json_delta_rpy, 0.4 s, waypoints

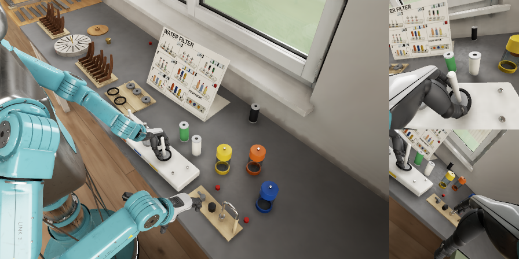R 273 -435 155, 0 0 -100, 100 0 0, 96, tips 15 -12 123, 21 106 124, 4 106 125. L 423 -136 59, 11 -47 -88, -85 -50 16, 31, tips 15 -13 125, 15 -73 125, 6 -45 63. Base. Camera 60 -762 948, 44 53 -73, 77 -64 0

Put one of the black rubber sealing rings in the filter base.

{"right": {"position": {"x": 0.1, "y": 0.0, "z": -0.2}}, "left": {"position": {"x": -0.2, "y": -0.1, "z": -5.3}, "rotation": {"roll": 0.0, "pitch": 0.1, "yaw": 0.0}, "grip": 0.16, "thumb": {"thumb_x": 1.2, "thumb_y": -11.6, "thumb_z": -1.3}, "index": {"index_x": 0.7, "index_y": 8.8, "index_z": -1.0}, "middle": {"middle_x": 0.0, "middle_y": -0.1, "middle_z": 0.0}}, "base": {"forward": 0.2, "left": 0.1, "turn_left": 0.0}}
